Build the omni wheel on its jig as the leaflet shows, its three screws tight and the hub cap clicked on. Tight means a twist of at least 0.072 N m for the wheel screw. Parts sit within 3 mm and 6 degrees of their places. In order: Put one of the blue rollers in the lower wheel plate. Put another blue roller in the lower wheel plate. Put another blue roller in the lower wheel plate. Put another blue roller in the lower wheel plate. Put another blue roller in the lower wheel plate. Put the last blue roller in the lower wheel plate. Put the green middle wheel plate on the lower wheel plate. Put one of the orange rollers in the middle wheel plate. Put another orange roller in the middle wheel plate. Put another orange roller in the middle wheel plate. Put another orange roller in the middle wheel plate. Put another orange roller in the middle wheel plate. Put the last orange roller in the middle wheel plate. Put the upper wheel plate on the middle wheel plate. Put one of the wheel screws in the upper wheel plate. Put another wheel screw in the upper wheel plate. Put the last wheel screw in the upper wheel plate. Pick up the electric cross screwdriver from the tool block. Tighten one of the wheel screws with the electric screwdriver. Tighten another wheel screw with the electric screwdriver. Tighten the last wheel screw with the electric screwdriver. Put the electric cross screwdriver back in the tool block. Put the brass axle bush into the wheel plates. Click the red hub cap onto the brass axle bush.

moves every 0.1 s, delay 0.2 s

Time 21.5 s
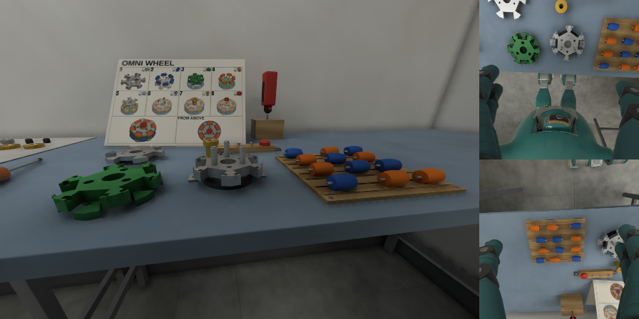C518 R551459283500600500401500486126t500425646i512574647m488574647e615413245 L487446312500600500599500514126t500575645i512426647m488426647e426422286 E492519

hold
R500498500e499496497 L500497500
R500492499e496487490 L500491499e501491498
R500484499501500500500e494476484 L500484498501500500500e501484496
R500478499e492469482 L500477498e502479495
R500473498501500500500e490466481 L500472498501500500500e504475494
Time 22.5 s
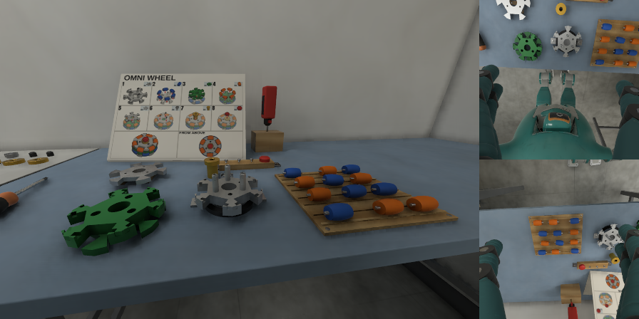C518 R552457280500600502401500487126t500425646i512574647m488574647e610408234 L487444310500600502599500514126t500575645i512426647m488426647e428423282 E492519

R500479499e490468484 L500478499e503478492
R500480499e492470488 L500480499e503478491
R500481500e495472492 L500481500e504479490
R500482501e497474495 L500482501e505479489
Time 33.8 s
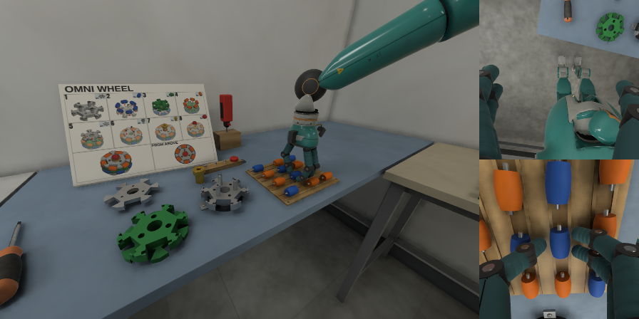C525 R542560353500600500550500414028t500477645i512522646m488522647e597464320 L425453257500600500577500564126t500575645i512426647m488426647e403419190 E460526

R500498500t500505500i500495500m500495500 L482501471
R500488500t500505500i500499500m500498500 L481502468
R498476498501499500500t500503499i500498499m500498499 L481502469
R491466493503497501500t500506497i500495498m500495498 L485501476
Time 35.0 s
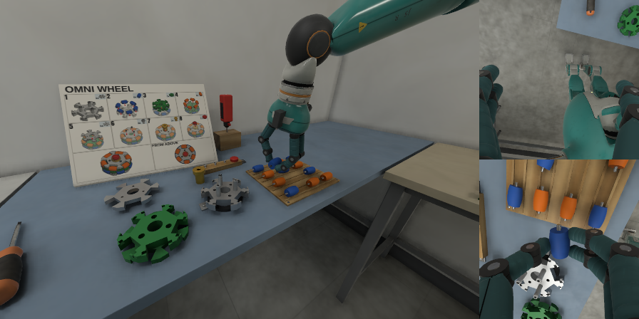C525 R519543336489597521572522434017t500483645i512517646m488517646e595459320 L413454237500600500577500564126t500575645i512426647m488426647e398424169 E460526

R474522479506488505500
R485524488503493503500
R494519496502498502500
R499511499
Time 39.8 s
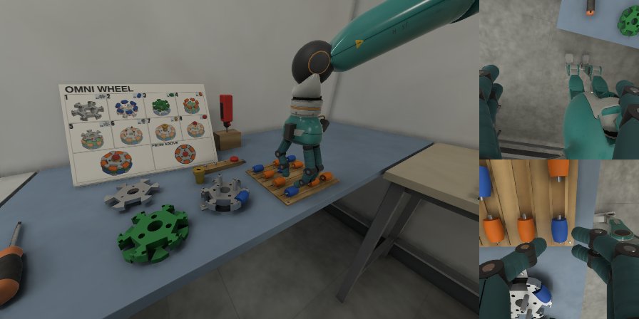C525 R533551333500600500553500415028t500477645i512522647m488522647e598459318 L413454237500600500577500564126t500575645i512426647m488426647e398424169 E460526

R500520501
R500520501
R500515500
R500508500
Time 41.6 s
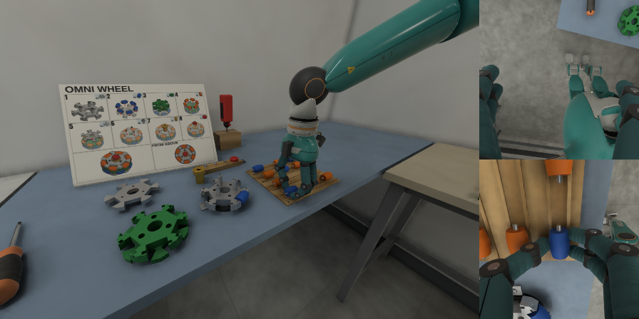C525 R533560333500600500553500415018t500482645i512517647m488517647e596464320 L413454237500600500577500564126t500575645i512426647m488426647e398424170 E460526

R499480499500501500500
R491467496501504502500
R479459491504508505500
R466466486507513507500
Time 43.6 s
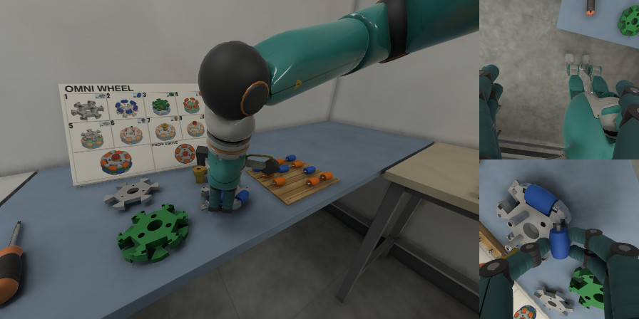C525 R491553317487591539494538408017t500483645i512517647m488517647e561480329 L413453237500600500577500564126t500575645i512426647m488426647e398423169 E460526

R501503500500500499500
R500503500500500497500e492498500
R499502500500500494500e486498500
R498502500500500492500
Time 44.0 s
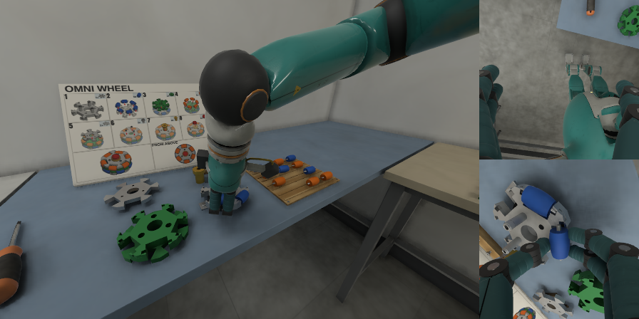C525 R491555318488591539494538408017t500483645i512517647m488517647e561481329 L413453237500600500577500564126t500575645i512426647m488426647e398423169 E460526

R498504499500500491500
R498504500500500494500
R499504500500500497500
hold
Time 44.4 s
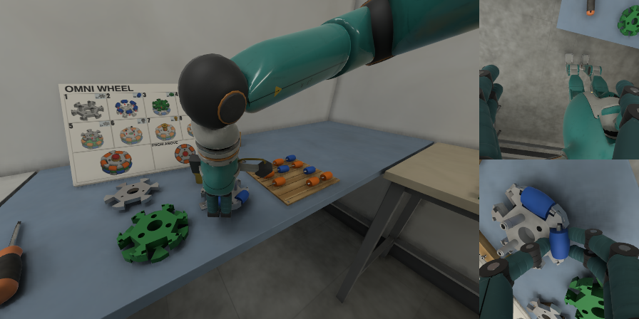C525 R490556318498592539499539408017t500483645i512517647m488517647e555481329 L413453237500600500577500564126t500575645i512426647m488426647e398423169 E460526

hold
Rt500508498i500493498m500493498
Rt500503499i500498499m500498499
Rt500499500i500501500m500501500
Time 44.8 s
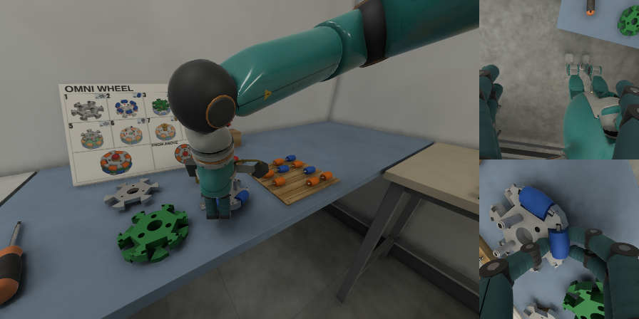C525 R490557318500592539500539408017t500482645i512517647m488517647e553481329 L413453237500600500577500564126t500575645i512426647m488426647e398423169 E460526

Rt500498500i500502500m500502500
Rt500497500i500503500m500503500
Rt500497500i500503500m500503500
hold
Rt500497500
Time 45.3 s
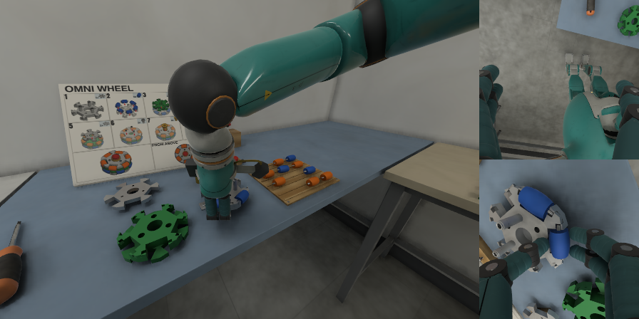C525 R490557317500592539500539408022t500480645i512519647m488519647e553481329 L413453237500600500577500564126t500575645i512426647m488426647e398423169 E460526

R500498500
R500487496
R502474494
R514467503498497500500m500501500
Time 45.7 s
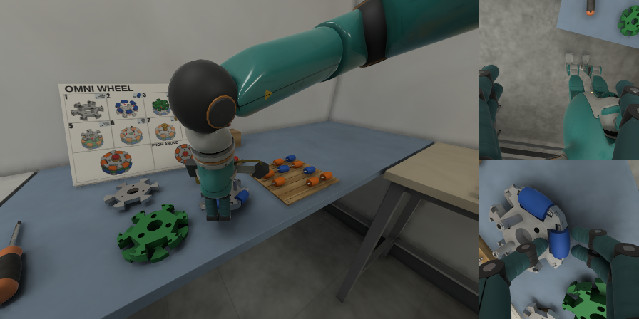C525 R490557317500592539500539408027t500478645i512522647m488521647e553481329 L413453237500600500577500564126t500575645i512426647m488426647e398423169 E460526

R528467516495495499500
R541479528492492499500e563466495
R548492535491490499500e570469487
R553498537491490499500e568473480
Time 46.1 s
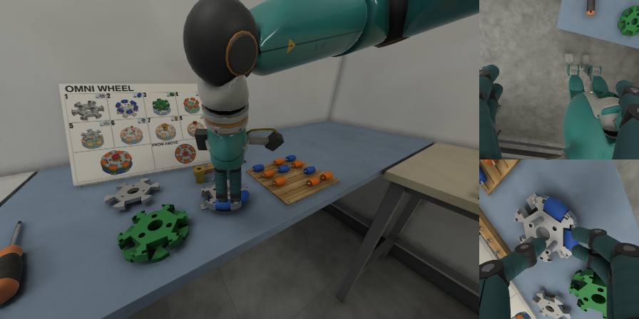C525 R497544319499593536503536407028t500477645i512522647m488522647e563472330 L413453237500600500577500564126t500575645i512426647m488426647e398423169 E460526

R553500537490490499500
R552500538490490498500
R552499538491489498500
R552500537492489497500
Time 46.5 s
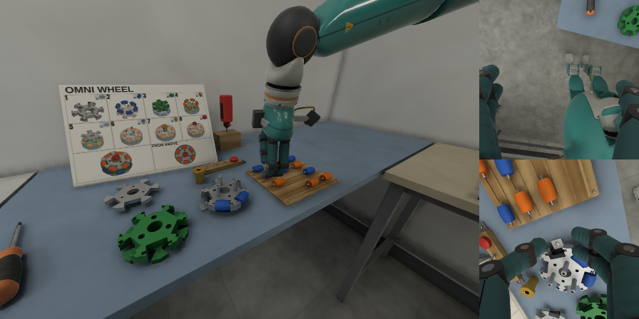C525 R519543335496598522518522404028t500477645i512522647m488522647e592460322 L413454237500600500577500564126t500575645i512426647m488426647e398424169 E460526

R551500537492490497500
R548505535492490497500
R543511531493491497500
R528518520495494497500
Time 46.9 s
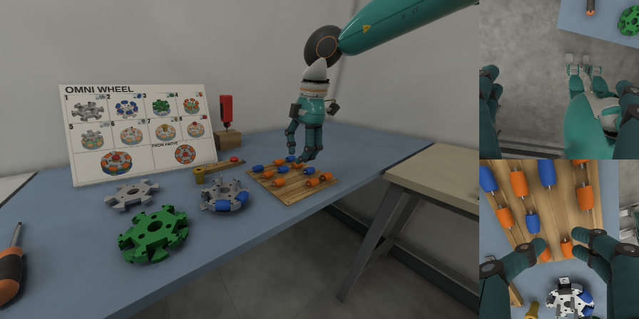C525 R542543351497600508533508406028t500477645i512522647m488522647e604455314 L413454237500600500577500564126t500575645i512426647m488426647e398424169 E460526

R513520509498496498500
R504513503
hold
hold
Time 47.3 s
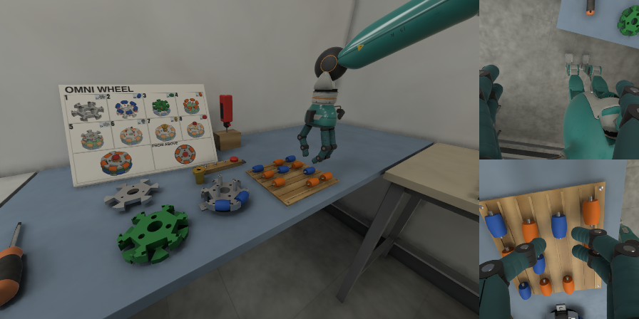C525 R555549360500600499542499409028t500477645i512522647m488522647e604458314 L413454237500600500577500564126t500575645i512426647m488426647e398424169 E460526

hold
hold
hold
R499510500
R500519500e494505505
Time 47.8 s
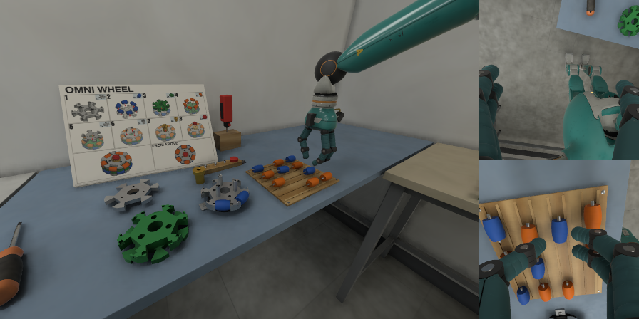C525 R555551360500600500542500409028t500477645i512522647m488522647e604458315 L413454237500600500577500564126t500575645i512426647m488426647e398423169 E460526

R500521500
R500517501
R501512500
R501506499
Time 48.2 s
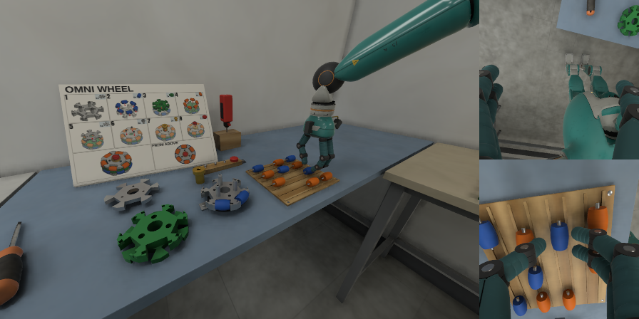C525 R555557360500600500543500410028t500477645i512522647m488522647e602460316 L413454237500600500577500564126t500575645i512426647m488426647e398423169 E460526

R500502500
R499501500
Ri500501500
hold
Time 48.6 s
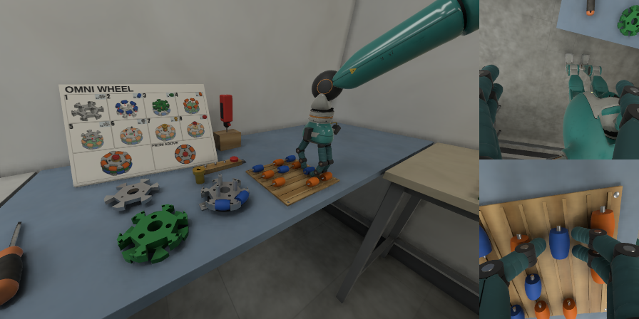C525 R555560360500600500542500409028t500477645i512522647m488522647e601461317 L413454237500600500577500564126t500575645i512426647m488426647e398423169 E460526

Rt500504500i500496500m500495500
Ri500495500m500494500
Rt500504500i500495500m500494500
Rt500504500i500495500m500494500
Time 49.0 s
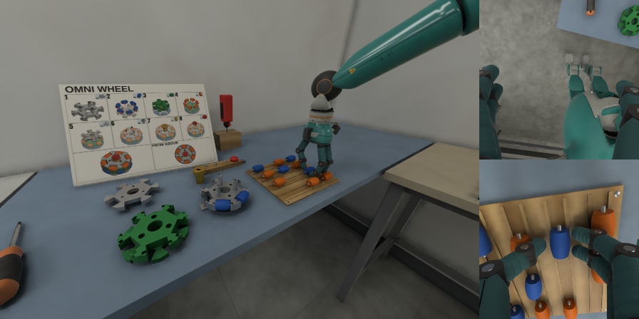C525 R555560360500600500542500409027t500477645i512521647m488522647e601462317 L413454237500600500577500564126t500575645i512426647m488426647e398423169 E460526

Rt500501500i500499500m500499500
Rt500504498i500496498m500496498
R500498500t500508497i500493497m500493497
R500487500500501500500t500511496i500492497m500491496
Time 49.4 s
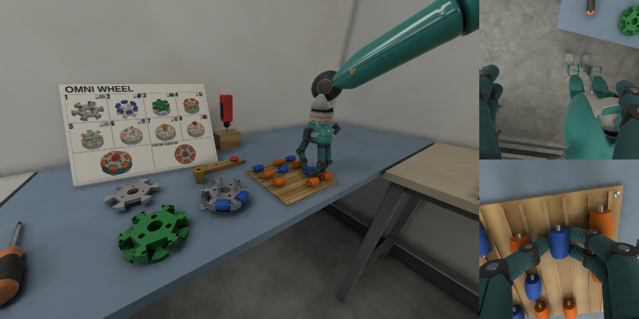C525 R555560360500600500543500409020t500480646i512517647m488517648e601462317 L413454237500600500577500564126t500575645i512426647m488426647e398423169 E460526

R497474499501502501500m500492497
R487464493502508501500
R474461486504515500500
R459473481506522499500
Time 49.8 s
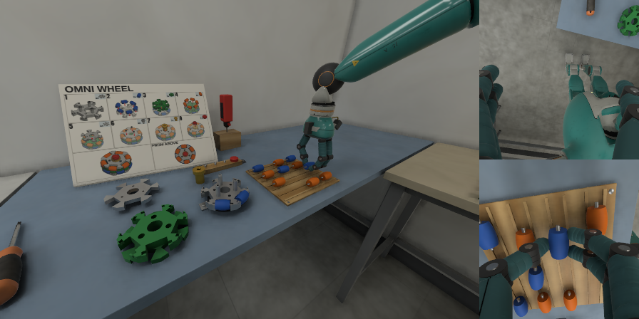C525 R554554360500600501541501409018t500481645i512516646m488516646e603459316 L413454237500600500577500564126t500575645i512426647m488426647e398423169 E460526

R450488476507527498500
R445497474508530497500
R444500474508531497500e456514524
R444501474508532497500e444515525
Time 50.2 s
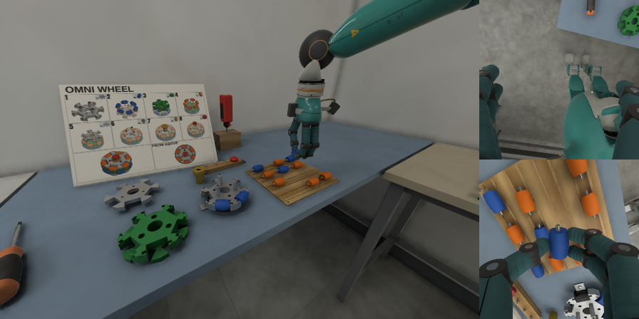C525 R538543352502600509512509401018t500481645i512516646m488516646e600457317 L413454237500600500577500564126t500575645i512426647m488426647e398423169 E460526

R444500475507531495500
R444501475506531494500
R443499476506531494500
R445500475505530493500
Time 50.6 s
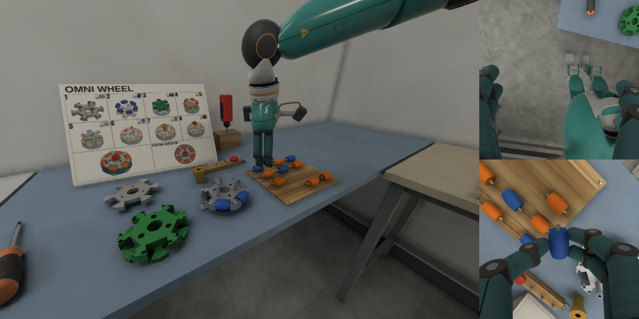C525 R514543341515597517467521408017t500481645i512516646m488516646e576464328 L413454237500600500577500564126t500575645i512426647m488426647e398423169 E460526

R447502475505529493500
R452510477504526493500
R461520481502521494500
R476523489501513497500
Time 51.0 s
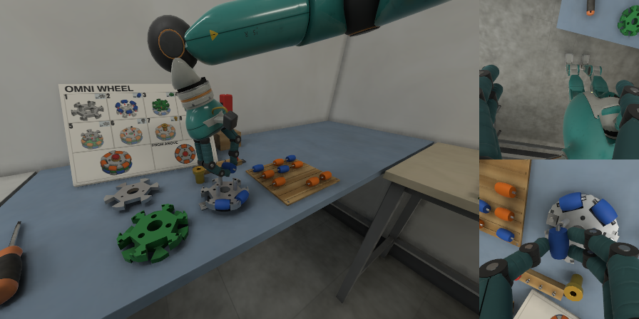C525 R490542330532594514433533433017t500481645i512516646m488516646e544471329 L413453237500600500577500564126t500575645i512426647m488426647e398423169 E460526

R491521496
R498513499500501501500
hold
hold
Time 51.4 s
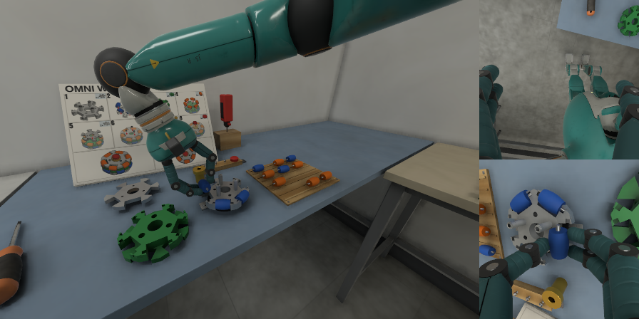C525 R479551325541591508423539450017t500481645i512516646m488516646e527479324 L413453237500600500577500564126t500575645i512426647m488426647e398423169 E460526

hold
R501503500
R501505500499500499500
R500505501
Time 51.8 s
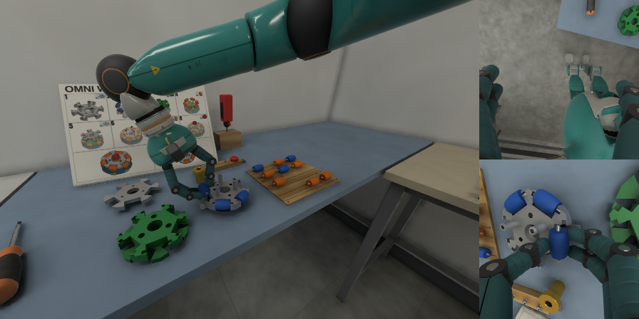C525 R478552324540591508422538450017t500481645i512516646m488516646e527479324 L413453237500600500577500564126t500575645i512426647m488426647e398423169 E460526

R500504501
R500503501
R500502501501499500500
R500502500503500502500
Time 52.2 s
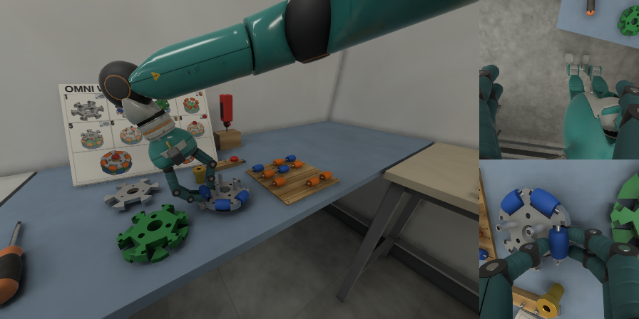C525 R479554325541591507423538450017t500481645i512516646m488516646e527481323 L413453237500600500577500564126t500575645i512426647m488426647e398423169 E460526

R500503498505500504500
R501503499507500504500e504495502
R501504499507500504500
R500504499505500503500
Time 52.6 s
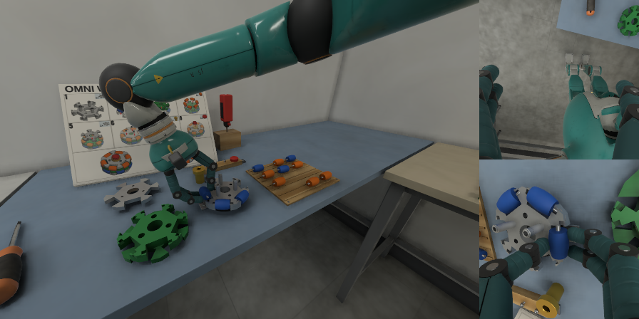C525 R479556325538592511422538451017t500481645i512516646m488516646e528481324 L413453237500600500577500564126t500575645i512426647m488426647e398423169 E460526

R500504499503500501500
R500502500
hold
R500500500
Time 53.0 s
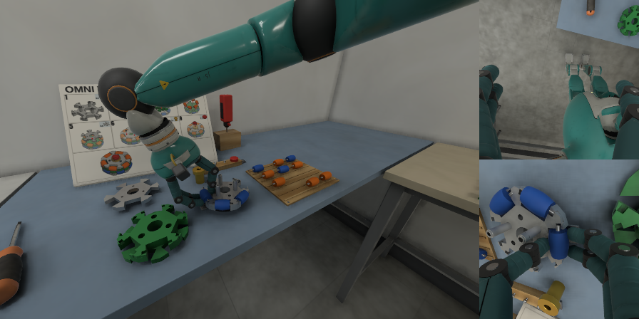C525 R479558324535592519420539454017t500481645i512516646m488516646e529480324 L413454237500600500577500564126t500575645i512426647m488426647e398423169 E460526

hold
Rt500508497i500494498m500494498
Rt500503499i500498499m500498499
Rt500499500i500501500m500501500
Rt500498500i500502500m500502500
Rt500497500i500503500m500503500
Rt500497500i500503500m500503500
Rt500499500i500503500m500503500
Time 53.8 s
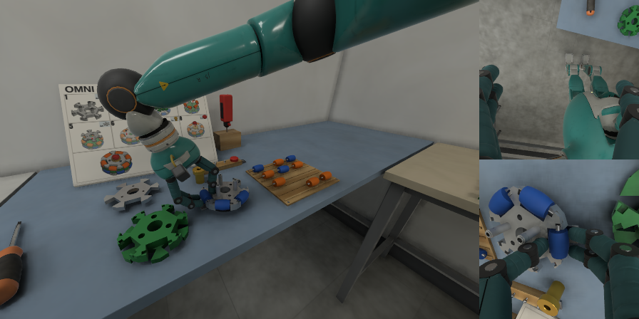C525 R479558324535592519420539454021t500479645i512518646m488518647e529480324 L413454237500600500577500564126t500575645i512426647m488426647e398423169 E460526

Rt500499500m500503500
R499498499
R496487498i500501500
R495475498500499501500
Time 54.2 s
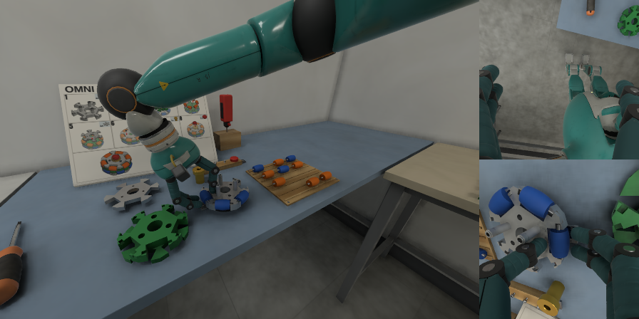C525 R479558324535592519420539454027t500477645i512521646m488521647e529480324 L413454237500600500577500564126t500575645i512426647m488426647e398423169 E460526

R507467508499492502500
R524467520497484503500
R538479532496477505500
R546493539495472505500
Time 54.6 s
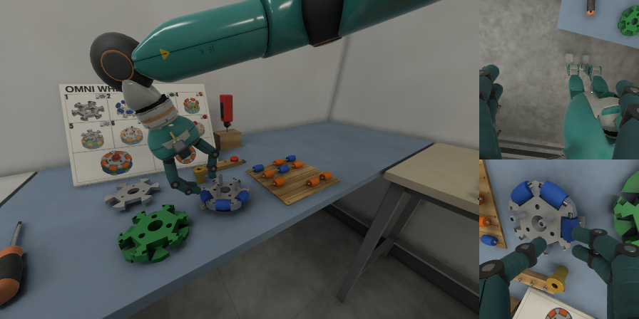C525 R480546327531593521424537447028t500477645i512522646m488522647e532475326 L413454237500600500577500564126t500575645i512426647m488426647e398423169 E460526

R550500540494469505500
R549500540493469504500
R548500540493469503500
R548499540492469503500
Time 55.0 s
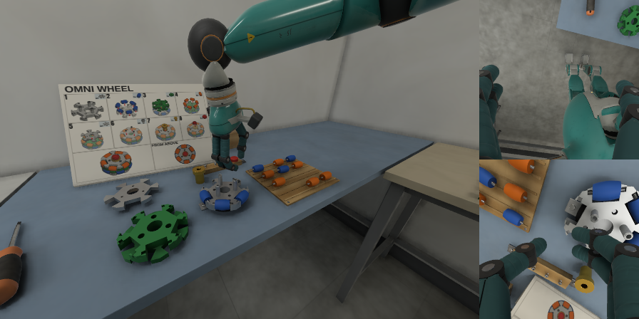C525 R500543343514596522451526417028t500477645i512522646m488522647e560467330 L413454237500600500577500564126t500575645i512426647m488426647e398423169 E460526

R548499540492469502500e543487487
R547499541493469501500
R546500540493470500500
R546500539493470499500
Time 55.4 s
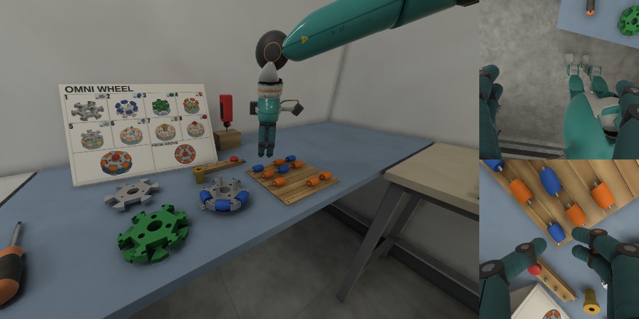C525 R521543360501599514493514401028t500477645i512522646m488522647e584462325 L413454237500600500577500564126t500575645i512426647m488426647e398423169 E460526

R543504538493471498500
R539511535494473498500
R527517524496480498500
R515520512498490499500
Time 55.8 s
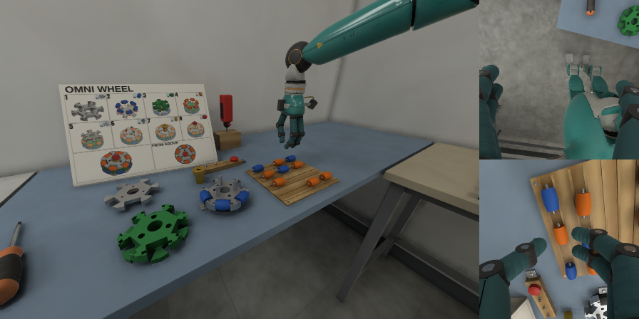C525 R540544377499600503536503407028t500477645i512522646m488522647e590462323 L413454237500600500577500564126t500575645i512426647m488426647e398423169 E460526

R505514504500496499500
R501506501
hold
hold
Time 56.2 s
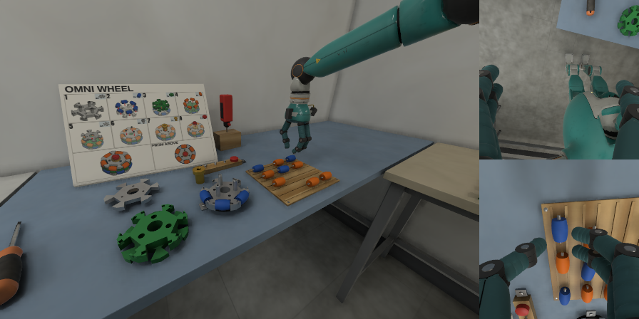C525 R546551382500600500549500413028t500477645i512522646m488522647e587468324 L413454237500600500577500564126t500575645i512426647m488426647e398423169 E460526

R501509499
R501518499500499500500
R501521500
R501518500
